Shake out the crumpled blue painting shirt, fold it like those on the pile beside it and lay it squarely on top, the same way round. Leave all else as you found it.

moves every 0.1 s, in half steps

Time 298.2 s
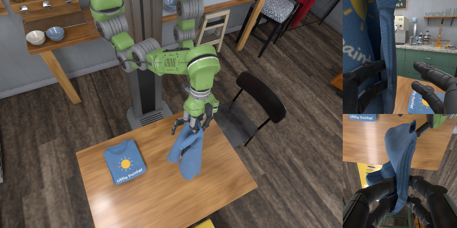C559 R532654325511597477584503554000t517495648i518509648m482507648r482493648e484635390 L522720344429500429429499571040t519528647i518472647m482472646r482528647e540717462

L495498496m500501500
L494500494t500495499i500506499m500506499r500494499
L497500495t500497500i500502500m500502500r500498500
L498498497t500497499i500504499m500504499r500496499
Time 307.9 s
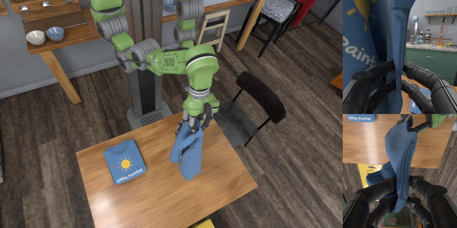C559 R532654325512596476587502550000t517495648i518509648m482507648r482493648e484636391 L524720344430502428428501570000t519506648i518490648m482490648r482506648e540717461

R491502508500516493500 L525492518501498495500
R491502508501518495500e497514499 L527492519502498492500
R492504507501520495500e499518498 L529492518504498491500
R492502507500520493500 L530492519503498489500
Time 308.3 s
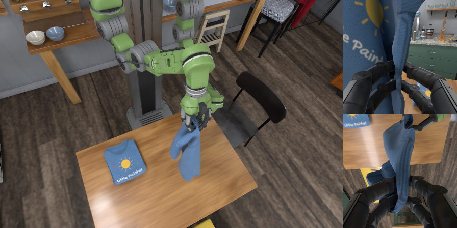C559 R530655326513596475593497537000t517495648i518509648m482507648r482493648e483639392 L530719348432508427427504569000t519506648i518490648m482490648r482506648e541716464

R490502506500522493500 L533490520505498488500
R489504509500524493500 L534486522505498488500
R489504509499524491500 L534488522505498488500
R489504509499524491500 L534486522503496486500
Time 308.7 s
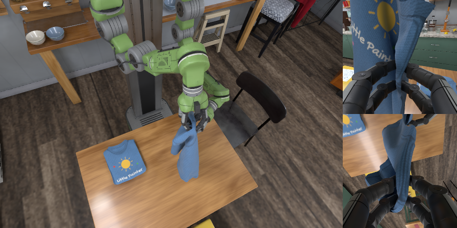C559 R528656327514595472597491521000t517495647i518509648m482507648r482493648e481642394 L538717352434516426427508567000t519506648i518490648m482490648r482506648e542715466

R491504508500524493500 L533488520505496485500
R491504508500522493500 L533486520505496485500
R489502509499522491500 L532486518505496485500
R489504509499524491500 L532484518505498485500
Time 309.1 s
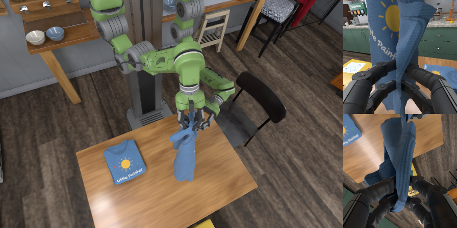C559 R527657328515594469599485503000t517495647i518510648m482507648r482493648e479644396 L545714356439526425426514565000t519506648i518490648m482490648r482506648e543714467

R491504508500522493500 L529484518504498484500
R492504510502520492500 L528482516502500485500
R491504508501522490500 L527482514501504483500
R490506506498522489500e495526503 L530478512500508481500e510490489
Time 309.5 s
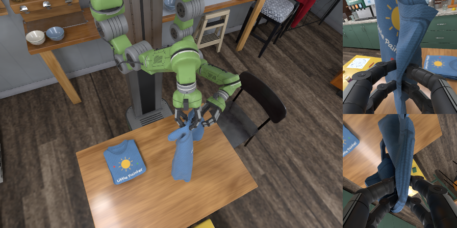C559 R525659329516593467597478487000t517496647i518510649m482507648r482493648e477646399 L552711359442534426429522567000t519506648i518490648m482490648r482506648e545712466

R491506508498520489500 L530476512501508478500
R489506509501520490500i500457470 L530472512503510477500
R489504509501522490500 L529468513503510477500
R489506509501522490500 L528468511502510476500
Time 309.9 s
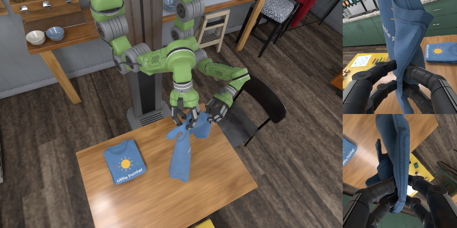C559 R524660331518592464592471472000t517496647i518510649m482507648r482492648e475651401 L559705362443545431438532572000t519506648i518490648m482490648r482505648e550707462

R491506508501522490500 L528466511502510476500
R491506508501522490500t501528482 L527464510502510476500
R492506510500520488500 L525464511502508476500
R489504509498520489500 L524464509502508476500
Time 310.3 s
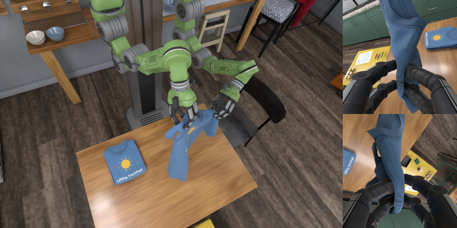C559 R522662332520590461583464458000t518497647i518510649m482507648r482492648e473653403 L565699364448555435449541576000t519506648i518490648m482490648r482505648e554702457

R489504509499520491500 L521464508502510476500
R491506508499520491500 L518464508502510476500
R491506508501520490500 L517464506501506478500
R491506508505516488500 L515466505505500481500
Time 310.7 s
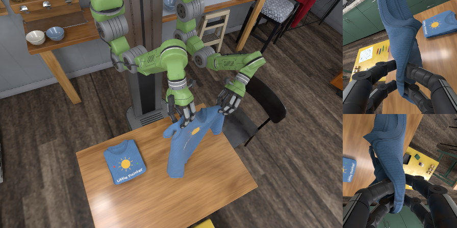C559 R521663333520589459575459448000t518497647i518510649m482507648r482492648e472658405 L570692365453563438460547579000t519506648i518490648m482490648r482505648e558695453

R490504506508514486500 L512464505508494482500
R490504506510512485500 L509462504508490482500
R488504507511512484500 L508460505508488482500e500476481
R488506507510512482500 L508460505508490482500
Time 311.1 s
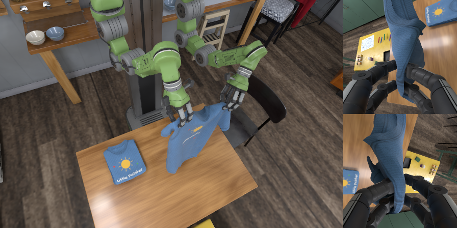C559 R519664334527589463563454437000t518497647i518510649m482507648r482492648e469660405 L573684366468573440462548579000t519505648i518490648m482490648r482505647e558689450

R490504506509512483500 L509460504508490482500
R490504506510512485500 L509460504509490483500
R491504508510512485500 L509458504509488483500
R492506507510512485500 L507462503509490483500
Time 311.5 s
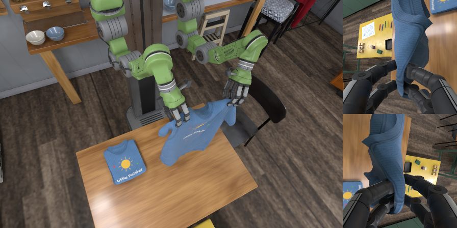C559 R518665336535587466551452428000t518497647i518510649m482507648r482492648e467664404 L576676366482580443462548579000t519505648i518490648m482490648r482505647e557682447

R492504507508510486500 L507464503507492484500
R491502505508510486500 L504466502505492485500
R491502505507508489500 L504466502506492487500
R492502507506508490500 L502470503506492490500
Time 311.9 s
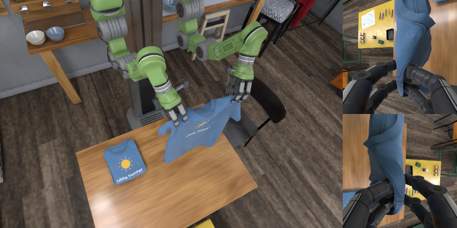C559 R516666336540586468541452423000t518497646i518510649m482507648r482492648e464666404 L578669366494584446462548579000t519505648i518490648m482490648r482505647e556674445

R493502504505506492500 L501476502504494491500
R498500504504504495500 L499486503
Re509522480
R499500503 L499498503
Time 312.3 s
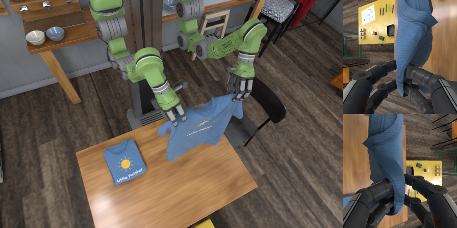C559 R516667337542585469538453420000t518497646i518510649m482507648r482492648e464668404 L578667366497585447462548579000t519505648i518490648m482490648r482505647e555671444

Re508518486
Re506516487
hold
hold
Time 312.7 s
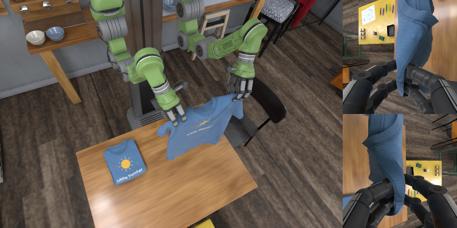C559 R516667337542585469538453421000t518497646i518510649m482507648r482492648e464670402 L578667366497585447462548579000t519505648i518490648m482490648r482505647e555671444

hold
hold
L499500503
hold
